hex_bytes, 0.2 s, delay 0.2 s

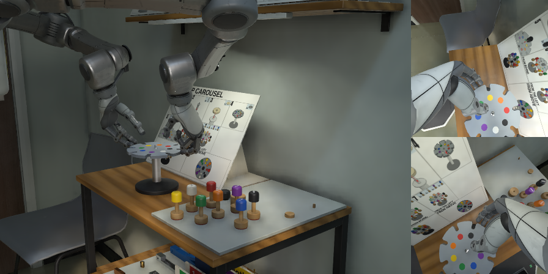R -83 290 1235, -49 68 54, 75 65 -15, 49, tips 13 18 134, 25 84 135, 7 82 135, -11 43 72. L -207 289 1300, 71 70 -10, 54 -63 -55, 49, tips 13 -18 134, 26 -84 136, 7 -83 135, -11 -43 72. Base. Camera 1238, 0 22 98, 100 1 0

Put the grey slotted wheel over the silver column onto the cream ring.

8128407A280080080096C80080080080080080080081080280080080080C7B67A88008008009878008008008008008008007F780F800800800800800800
